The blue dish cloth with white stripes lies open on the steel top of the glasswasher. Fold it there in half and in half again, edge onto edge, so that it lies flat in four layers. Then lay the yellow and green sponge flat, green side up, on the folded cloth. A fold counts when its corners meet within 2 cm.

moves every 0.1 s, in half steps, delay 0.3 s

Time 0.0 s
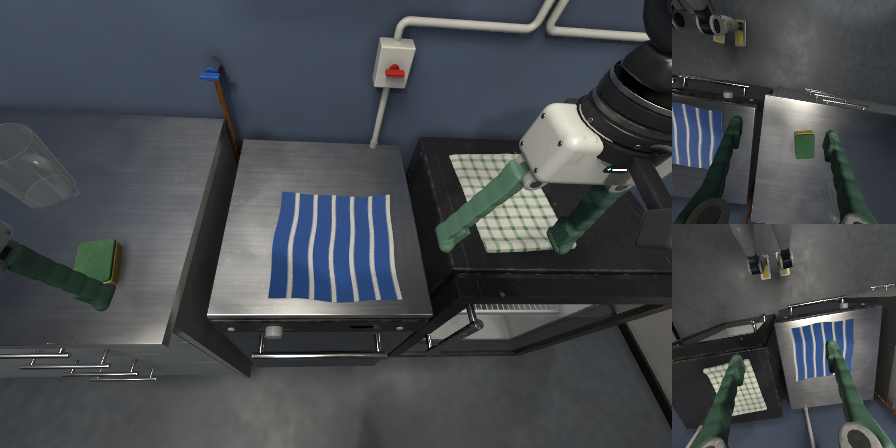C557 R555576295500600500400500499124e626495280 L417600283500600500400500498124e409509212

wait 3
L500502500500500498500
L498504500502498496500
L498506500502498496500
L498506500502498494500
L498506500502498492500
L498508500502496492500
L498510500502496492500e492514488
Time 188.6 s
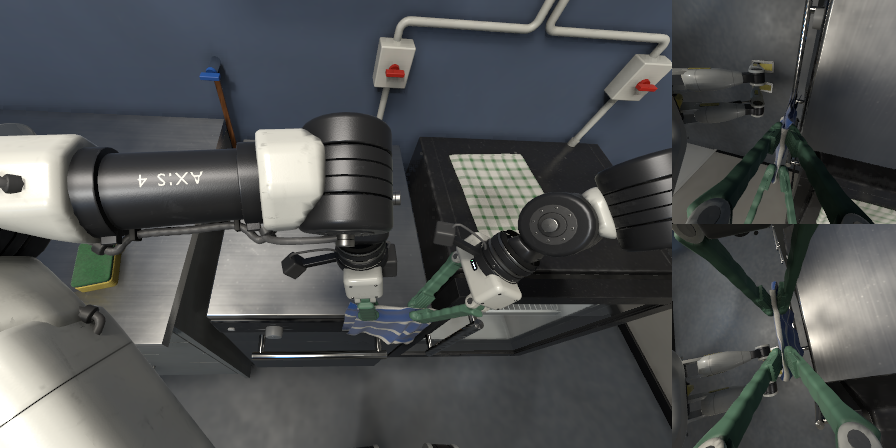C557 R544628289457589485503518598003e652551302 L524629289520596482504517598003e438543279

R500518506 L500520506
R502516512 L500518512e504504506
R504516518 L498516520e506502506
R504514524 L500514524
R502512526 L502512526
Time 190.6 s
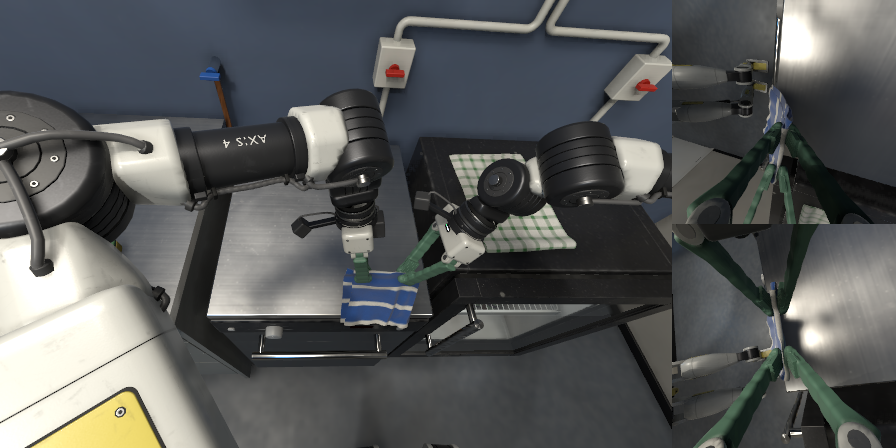C557 R544641311457588481503523597003e650560305 L524641311520595478503522597003e448549289

R502520538492500500500 L502516536492500500500
R502520534494500500500 L504518534492500502500
R502520532494502500500 L504520532494500502500
R504520528494502500500 L502522528494500500500
R502522526494500502500 L500522526494500500500
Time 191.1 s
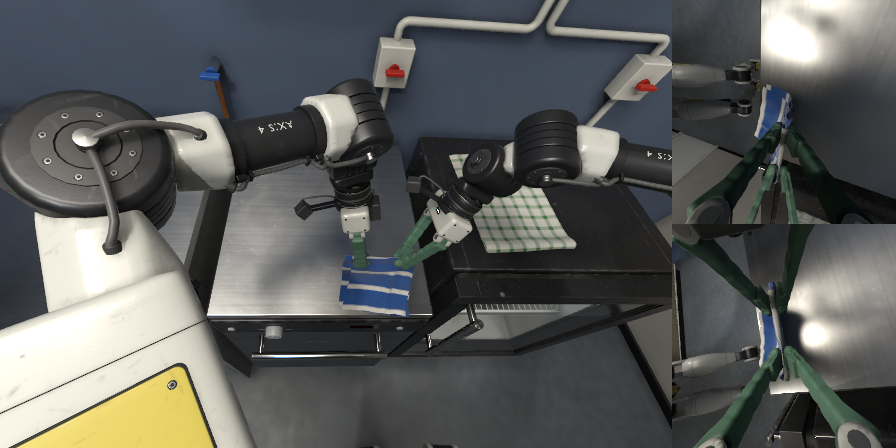C557 R545645321457587475503529596003e645563306 L525646321520594471504528596003e456552294

R500524524494500502500 L500524526494500502500
R502526524492500500500 L502524524494500502500
R502524522492500500500 L502524522494500500500
R500524520494500500500 L500524522494500500500
R500522518496500500500 L500524520494500500500
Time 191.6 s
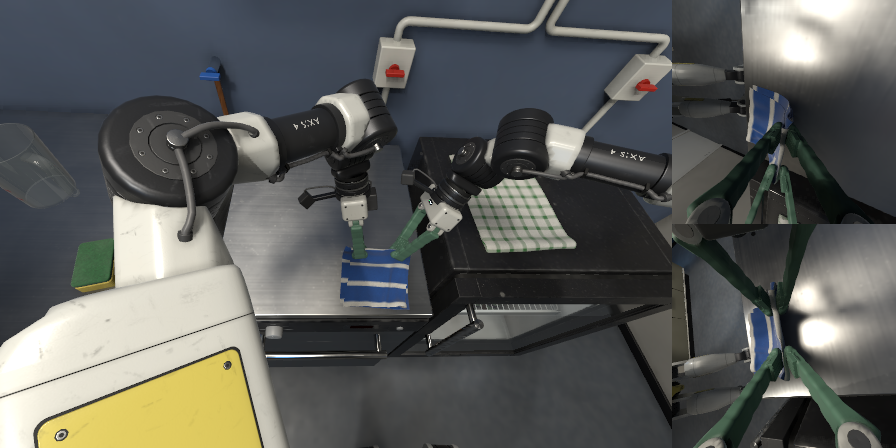C557 R545652329456585469503535593003e640567308 L525652329519592465503535594003e466556299

R500520518496500500500 L500520518496500500500
R500516516496500500500 L500516516496500502500
R502514514496500500500 L500516514496500502500
R502514514496502500500 L500514514
R500512514 L500512514498500500500
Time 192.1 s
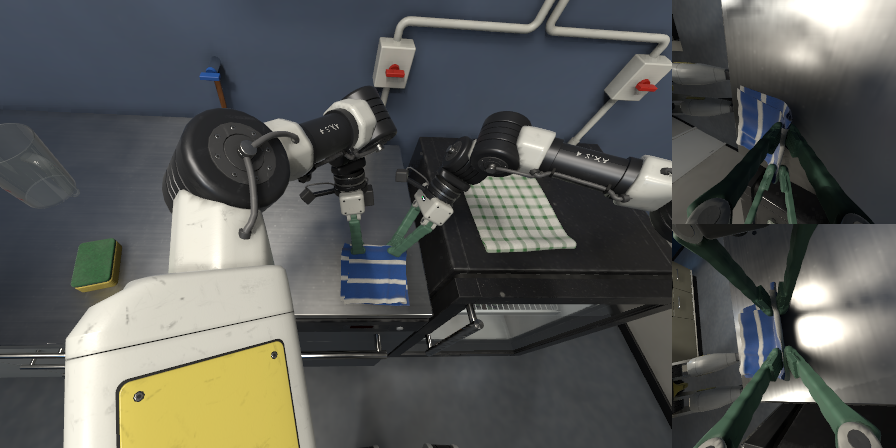C557 R545658334456583464503541591003e632571308 L525658335520589460503540591003e477561303

R500510512498500500500 L500510512496500500500
R500510508 L502510508
R500506506
R500502502
hold
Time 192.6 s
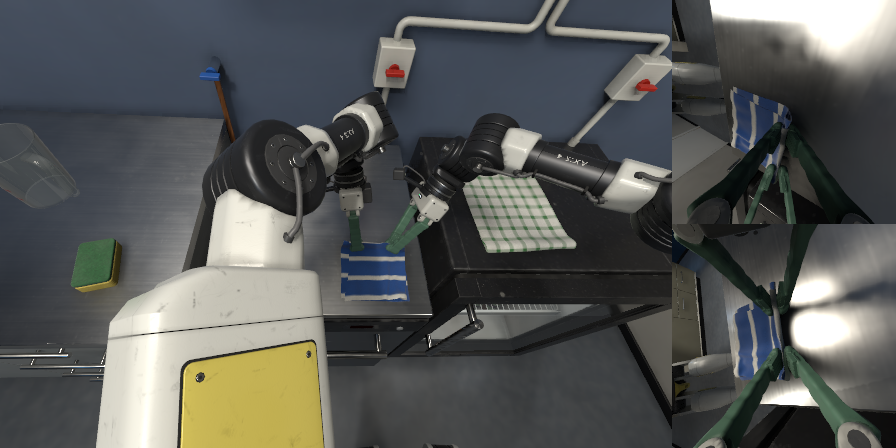C557 R545661338456581462503544590003e626574308 L525661338519588457503543590003e486565305

hold
hold
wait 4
R500498500500500500529 L500498502500500500529
R500496502 L500496504
R500494504 L500494504
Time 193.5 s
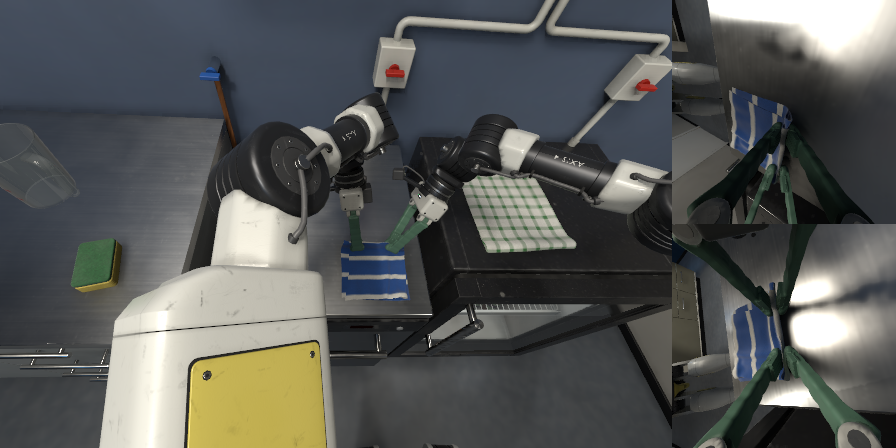C557 R545662338456581462503544590003e625575308 L525662338519588457503543590003e487565305

R500494506504500500500 L500494506504500500500
R502496510508500500500 L500494510508500500500
R502496514512500498500 L502496514512500498500
R502498520514500498500 L502498518514500498500
R500498524514500500500 L500498522514500500500
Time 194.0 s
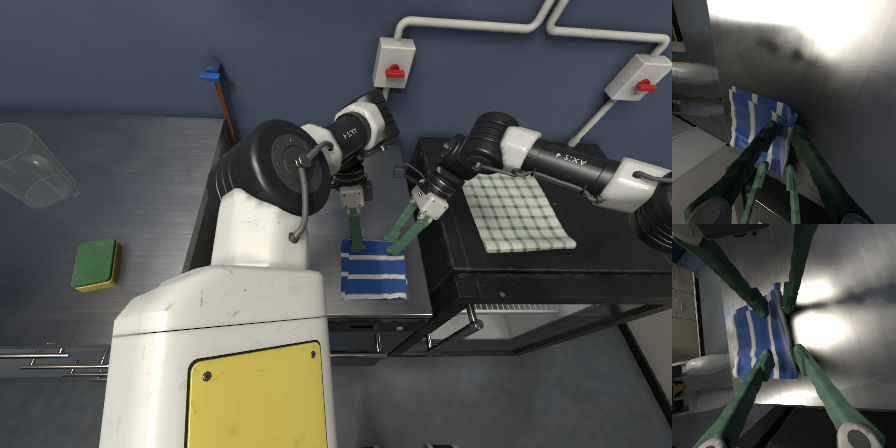C557 R545660340456582464503542591032e625574308 L525661340519589459503541591030e487565305

R502500524516500500500 L502500526516500500500
R504498526518500500500 L502500526516500498500
R502496526516500500500 L502496526516500498500
R500492526514500498500 L500492526516500500500
R500484522514500498500 L500482524514500500500
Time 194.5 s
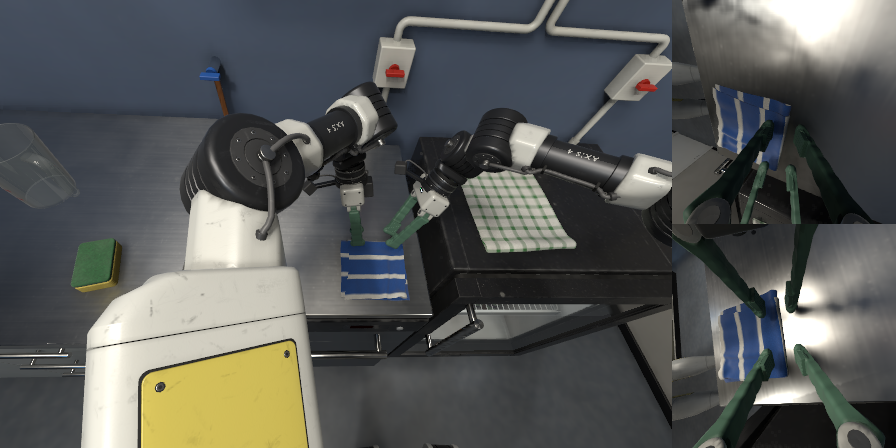C557 R546660345457587475503529596032e628571308 L526660346519594471504529596032e480563304

R500474518514500500500 L500474520514500498500
R502464514514500500500 L502464514514500498500
R500456510514500498500 L502456508514500498500
R500456504510500500500 L502456504510500500500
R500466500 L500468500504500500500e492472488
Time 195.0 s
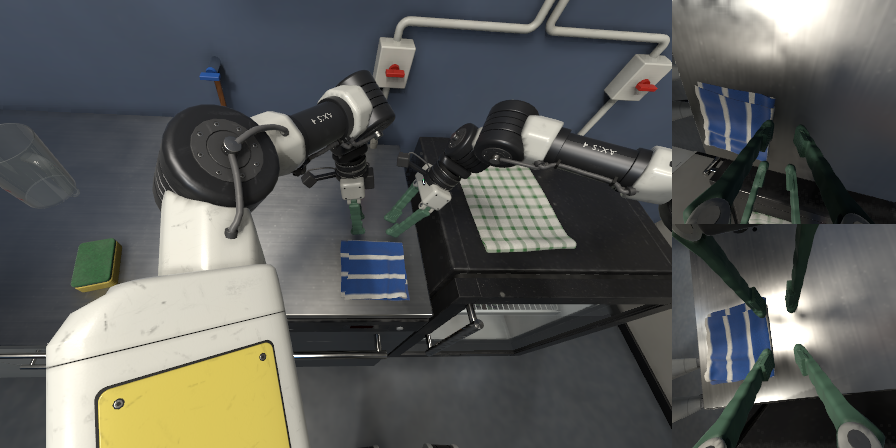C557 R546656351457589487503516599032e631567308 L526656352520597484504515599032e474560302

R502484502502502500500 L500482500502500500500e496482492
R502496502
R500498500
hold
L500500500
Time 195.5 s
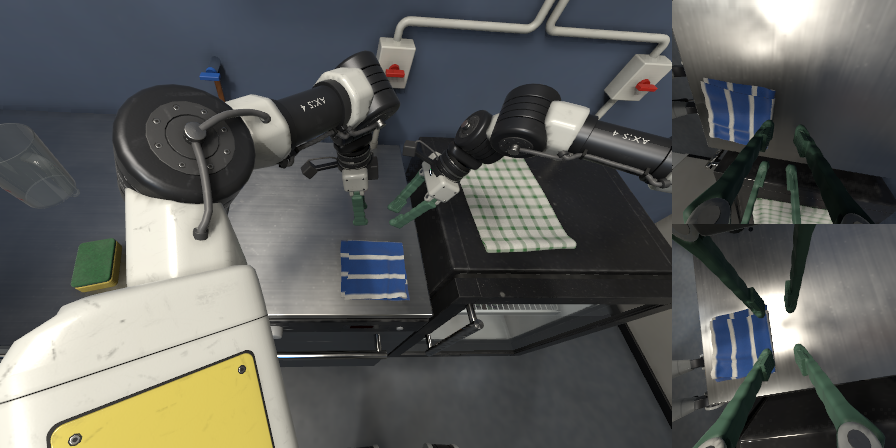C557 R546647353457590494504509600032e634561306 L526647353520598491504508600032e470553299

R498492500e494492498 L500492502e498504502
R498478502e492480496 L500478502e496504504
R498464500e494468494 L500464502e498494502
R500454498e494462492 L500454500500500500500e502486500
R502452500e494462492 L500452500e504482500
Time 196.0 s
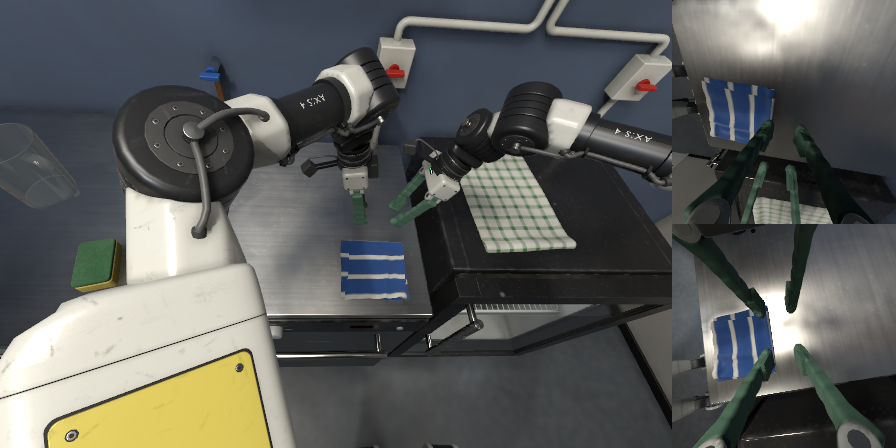C557 R546645352457590494504509600032e634560306 L526646353520597491504508600032e470553299

R500458502e494464494 L500458500e504480500
R498460500e494462494 L500460500e506478500
R500460500e494462494 L500460500e506474498
R502460500e494462494 L500462500e506474498
R502462500e494462494 L502462500e506474498
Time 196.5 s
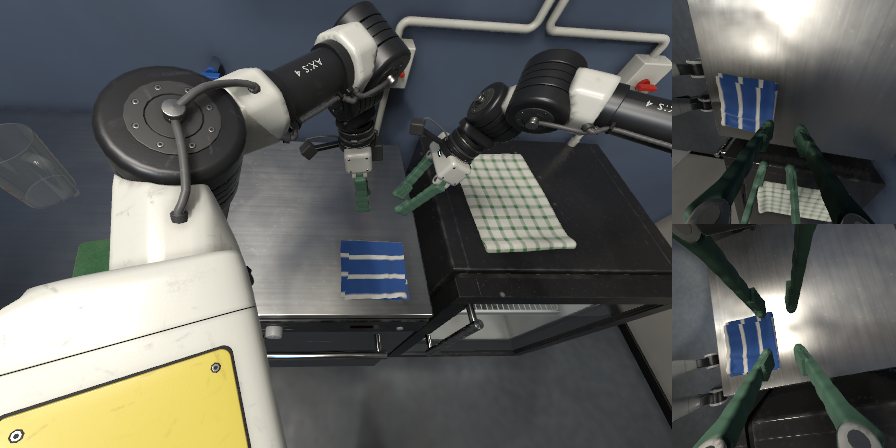C557 R546633352457590494504509600032e633550304 L526633353521597491504508600032e470550299

R500462500502498500500e494462494 L500462500e506472498
R500462500e494462494 L500460502e506466496
R500460500500500500500e492460494 L500460500e508462496
R500462500e492460494 L500462498e508460494
R500470500e492464494 L500470500e508462494
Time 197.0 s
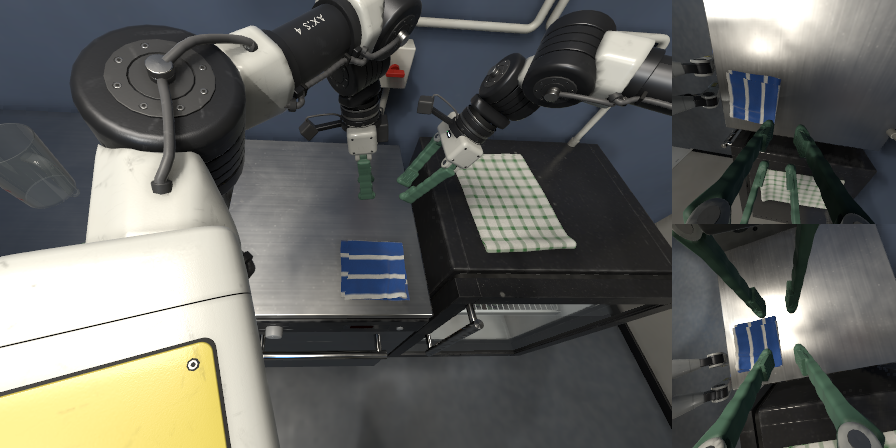C557 R546622353457590494503508600032e631539302 L526622353521597491504508600032e472542299

R500484498 L500484500e506476498
R500498500498500500500e496494498 L500498500e502494500
hold
hold
hold
